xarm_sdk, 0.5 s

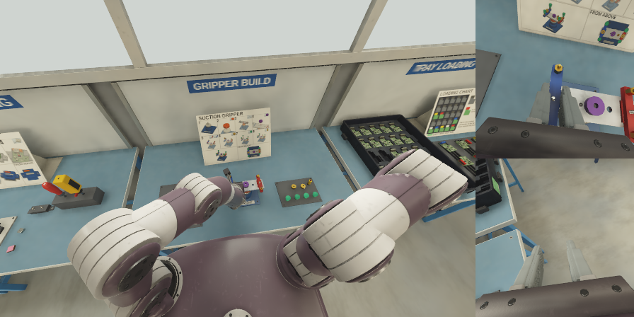R 105 -523 198, -14 -65 -75, -98 21 0, 39. L 439 -44 127, 67 0 -74, 1 -100 1, 19. Base. Camera 15 -13 895, 60 -9 -80, -15 -99 0
right.set_servo_cartesian([105.4, -523.0, 198.0, 179.8, -41.8, -102.2])
right.set_gripper_position(351)
left.set_servo_cartesian([438.6, -44.4, 126.7, 179.1, -42.4, 1.2])
left.set_gripper_position(173)
base.move(0.0, 0.0, 0.0)

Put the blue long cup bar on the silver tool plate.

right.set_servo_cartesian([104.7, -522.8, 198.1, 179.8, -41.8, -102.2])
left.set_servo_cartesian([438.9, -44.6, 125.6, 179.2, -43.0, 1.3])
left.set_gripper_position(0)
base.move(-0.1, 0.0, 0.0)
